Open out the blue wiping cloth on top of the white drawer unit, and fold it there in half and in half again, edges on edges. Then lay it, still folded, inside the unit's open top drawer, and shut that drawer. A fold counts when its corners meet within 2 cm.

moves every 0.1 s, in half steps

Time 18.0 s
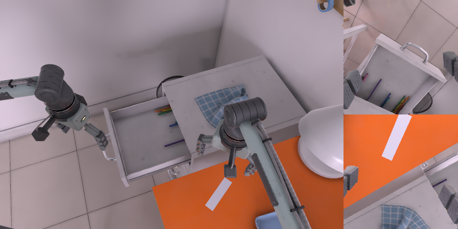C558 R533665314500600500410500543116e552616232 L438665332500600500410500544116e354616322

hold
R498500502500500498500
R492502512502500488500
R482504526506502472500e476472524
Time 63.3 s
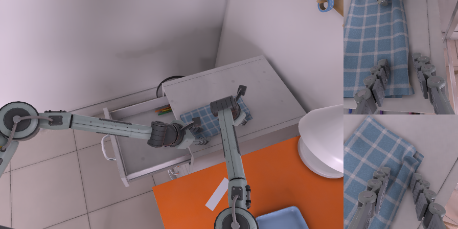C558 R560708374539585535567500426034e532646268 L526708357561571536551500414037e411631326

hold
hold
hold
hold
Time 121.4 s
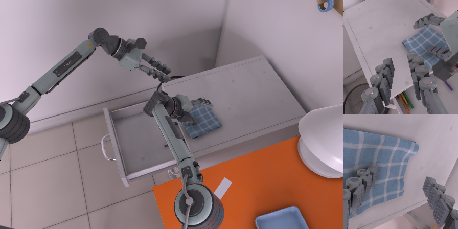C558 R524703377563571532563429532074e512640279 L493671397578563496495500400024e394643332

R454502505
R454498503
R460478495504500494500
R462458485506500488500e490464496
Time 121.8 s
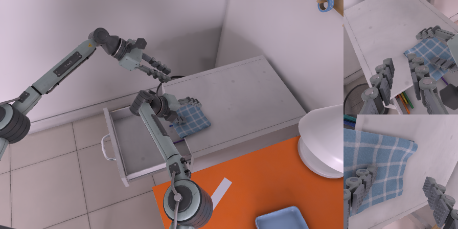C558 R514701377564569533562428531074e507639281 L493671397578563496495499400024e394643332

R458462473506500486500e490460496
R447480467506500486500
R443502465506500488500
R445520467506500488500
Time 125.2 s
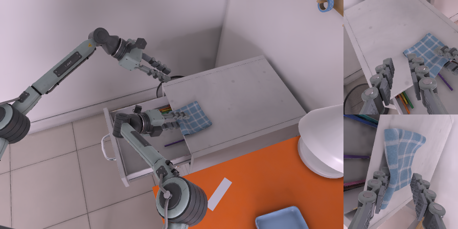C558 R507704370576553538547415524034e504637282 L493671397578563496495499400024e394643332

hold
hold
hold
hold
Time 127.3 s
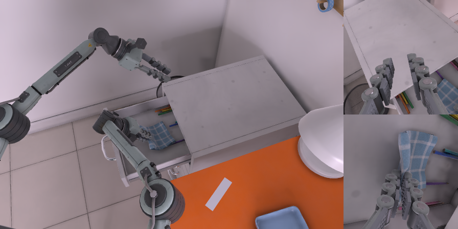C558 R474729365546586521578449536003e494652285 L493671397578563496495499400024e394643332

R472530490496500510500
R482518494498500506500
hold
hold
hold
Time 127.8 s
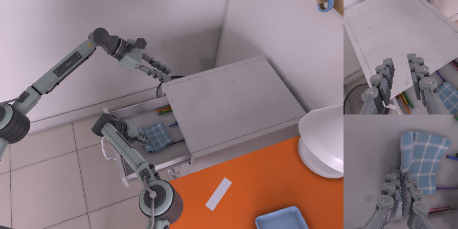C558 R471732363543588520580453537003e493654285 L493671397578563496495499400024e394643332

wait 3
R500496500498500500527
R500494500
R496492500
R494490498
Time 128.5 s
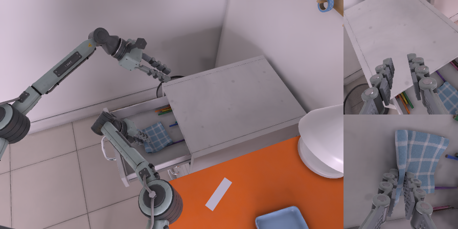C558 R471731363543588519580453537010e493654285 L493671397578563496495499400024e394643332

R494488496
R494486498
R494488498
R494486498
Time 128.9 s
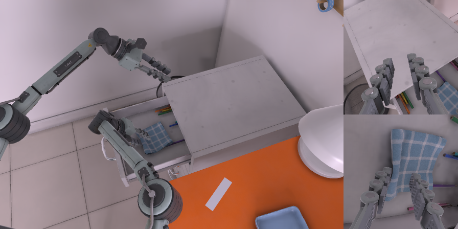C558 R469728363543588519580453537030e493652285 L493671397578563496495499400024e394643332

R490468496
R482446494
R482422494
R484406496
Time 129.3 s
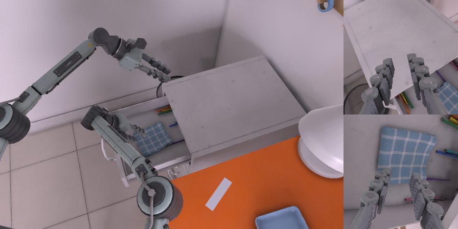C558 R466717362543588520580453537030e493645285 L493671397578563496495499400024e394643332

R492398498500500500500
R496406498
R502442500
hold
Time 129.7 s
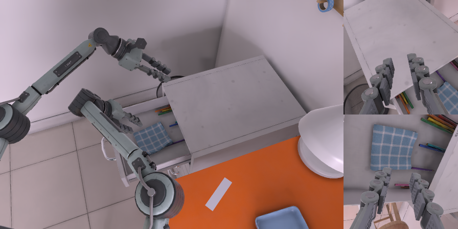C558 R465698361543588520580453538030e493636284 L493671397578563496495500400024e394643332

hold
R500502500
R504496496 L496500498500498500476
R534480483502498498500 L474504490500490504500
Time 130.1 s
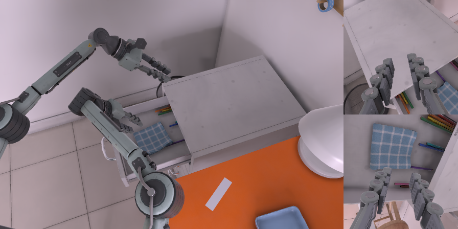C558 R465698361543588520580453537030e493635284 L493671397578563496495499400024e393643332

R569460467502498496500 L450508477500480508500
R585450458502498494500 L441508471500476510500
R587450456502500494500 L441510469498476510500
R587450456502500496500 L443512469496476510500
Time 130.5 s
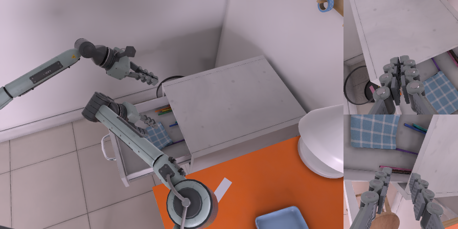C558 R482688353546586523577449537030e511627277 L481674391573568510513500401000e371640332

R585450456502500496500 L443510469496478510500e430470483
R581454457500500494500 L441512469498478508500e432470479
R573458463500498494500 L439518467498478506500
R561466469 L435530461498478504500
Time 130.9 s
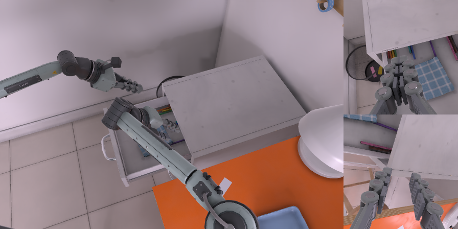C558 R499678343548584525575445537030e527621266 L468677384566572521531500405000e354634328

R546474477500500496500 L431538457500480502500
R532482485 L427546451500480498500
R522488488 L425552447502480496500
R520488488 L425556445502480496500
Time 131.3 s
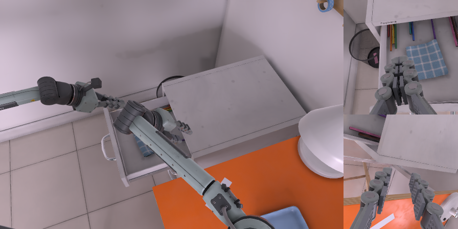C558 R507674339550583525574444538030e532619260 L452686374562571533546501411000e336636319

R520488490500500498500 L427556445500480496500
R518488490 L429556445500482496500
R518490490500500498500 L433558447502482496500e435534447
R514492492 L449566455502486494500e453530457
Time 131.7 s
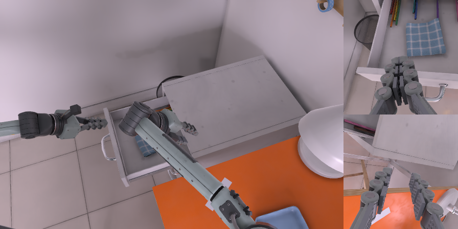C558 R511671337551582526573443538030e535617257 L436699362559568543559500419000e320643308

R512494494 L467576465502490496500e474528476
R508498498 L488590478502494496500e498530500
L506590484504496496500e512528516
R500500500e498494498 L508558490
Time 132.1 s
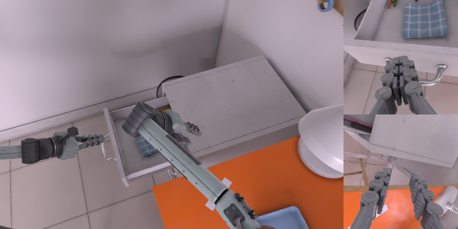C558 R513670336551582526573443537030e536617255 L432717356560564548563500422000e318650306

L504518498
hold
L500502500
hold
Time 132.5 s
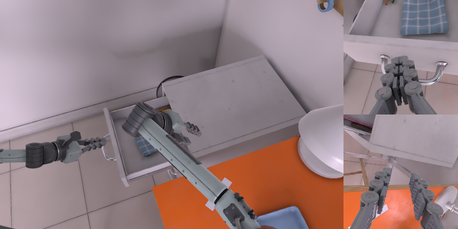C558 R513670336551582526573443537030e536616255 L433719356559564548563500423000e319650307

hold
L520500506
L540500515
L550500519
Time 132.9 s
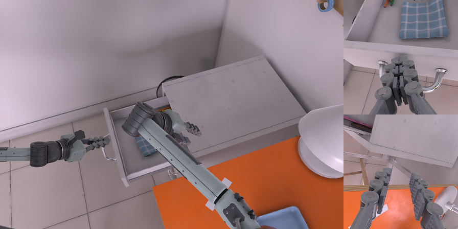C558 R512670336551582526573443537030e536616255 L437720357559564548563500422000e323650311

L556500521
L564500523
L570500525
L574498527
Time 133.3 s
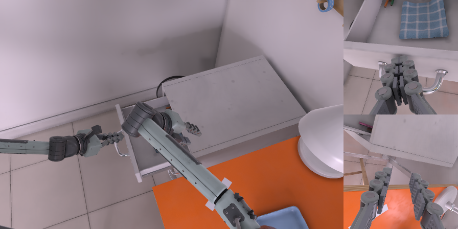C558 R512670336551582526573443537030e536616255 L450720362559565548563500423000e335651320

L576498527
L576498527e569498535
L576498527e573500531
L576498527e574500527
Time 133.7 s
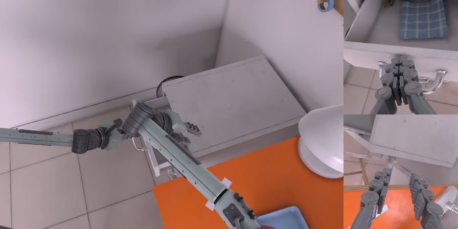C558 R512670336551582526573443537030e536616255 L467720368559565548563500423000e351651328

L576500527e574498523
L576500527
L574500525
L568500523
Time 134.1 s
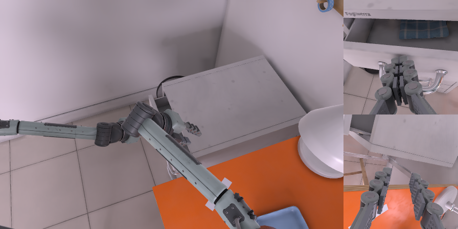C558 R512670336551582526573443537030e536616255 L483719374559565548563500423000e368651332

L558498521
L546500515
L536500513e538496503
L530500511
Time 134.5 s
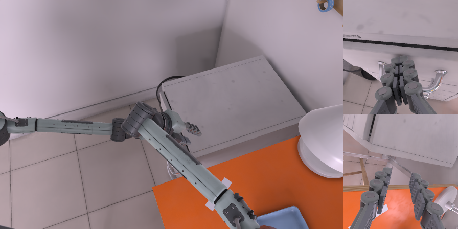C558 R512670336551582526573443537030e536616255 L494719377559565548563500423000e379651333

L524498508
L512498504
hold
hold
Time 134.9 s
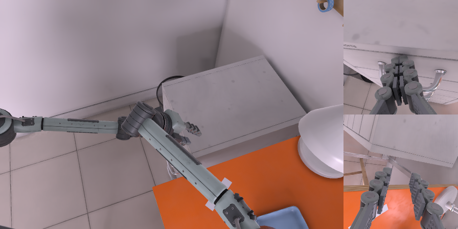C558 R512670336551582526573443537030e536616255 L497719378559564548563500422000e383651333

hold
hold
L464482487500500500540
L428462477500500500540
L420442477500500498540
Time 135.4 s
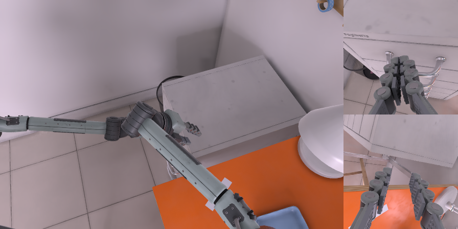C558 R512670336551582526573443537030e536616255 L487714375560564549563500423005e374649333

L430436481500500500540e424456487
L442424487498500500540e436444483
L450414489498500500537e440442479
L452410491
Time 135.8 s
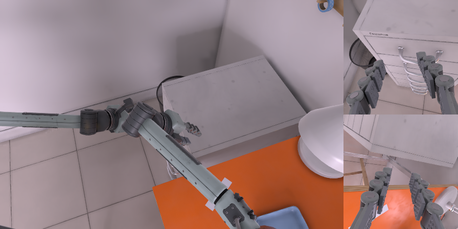C558 R513671336551582525573443538030e536616255 L475696372560564548563499423058e358638329

L458412493
L476446496
L492482500
hold
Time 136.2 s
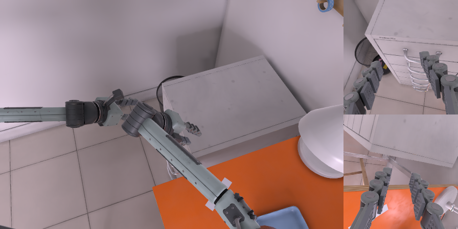C558 R512670336551582526573443537030e536616255 L470687372560564548563499423060e351633326

hold
hold
hold
hold
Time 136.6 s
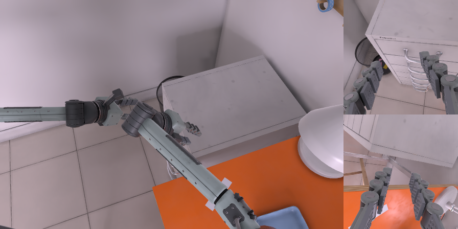C558 R512670336551582526573443537030e536616255 L470687372560564548563499423060e351633326

hold
hold
hold
hold
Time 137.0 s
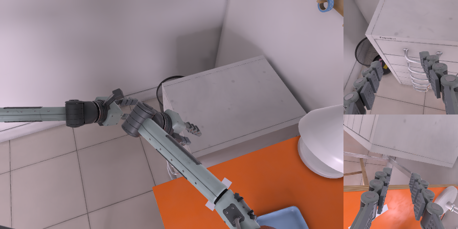C558 R512670336551582526573443537030e536616255 L470687372560564548563499423060e351633326

done
